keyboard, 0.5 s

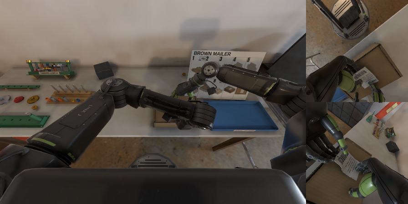R 168 492 346, 12 99 -6, -99 13 3, 59, tips 15 10 125, 22 84 125, 4 84 125, -13 84 121, -27 87 109. L 130 469 256, -1 51 86, -1 -86 51, 23, tips 14 -30 124, 21 -69 125, 4 -67 125, -12 -61 121, -28 -65 109. Base. Head 0 55. Camera 1297, 0 82 57, 100 0 0

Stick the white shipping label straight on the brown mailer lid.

R> z2 index -1 0 0 middle -1 1 0 L> a1 f3 s27 k6 x2 index 0 7 1 middle 0 4 0 ring 0 -3 0 little 0 -2 0
